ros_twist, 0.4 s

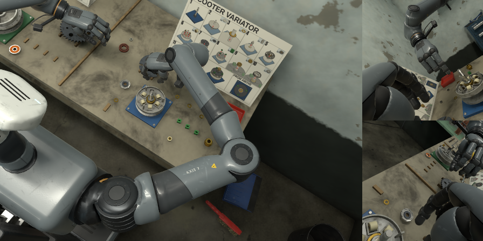R 529 -39 160, 0 0 -100, -16 99 0, 14, tips 17 25 124, 25 67 125, 6 44 75, -13 40 67. L 519 190 186, 16 -51 -84, -25 81 -54, 31, tips 17 -23 123, 26 -70 124, 6 -71 125, -15 -71 121. Base. Camera 23 -277 1106, 41 7 -91, 52 -84 17

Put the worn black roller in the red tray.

right_twist: {linear: {x: -0.008, y: -0.003, z: -0.007}, angular: {x: 0.00, y: 0.01, z: 0.29}}
right_gripper: {position: 0.013}
right_thumb: {thumb_x: 0.000, thumb_y: 0.000, thumb_z: 0.000}
right_index: {index_x: 0.000, index_y: 0.000, index_z: 0.000}
right_middle: {middle_x: 0.000, middle_y: 0.000, middle_z: 0.000}
right_ring: {ring_x: 0.000, ring_y: 0.000, ring_z: 0.000}
left_twist: {linear: {x: 0.000, y: 0.000, z: 0.000}, angular: {x: 0.00, y: 0.00, z: 0.00}}
left_gripper: {position: 0.031}
left_thumb: {thumb_x: 0.000, thumb_y: 0.000, thumb_z: 0.000}
left_index: {index_x: 0.000, index_y: 0.000, index_z: 0.000}
left_middle: {middle_x: 0.000, middle_y: 0.000, middle_z: 0.000}
left_ring: {ring_x: 0.000, ring_y: 0.000, ring_z: 0.000}
cmd_vel: {linear: {x: 0.000, y: 0.000}, angular: {z: 0.000}}
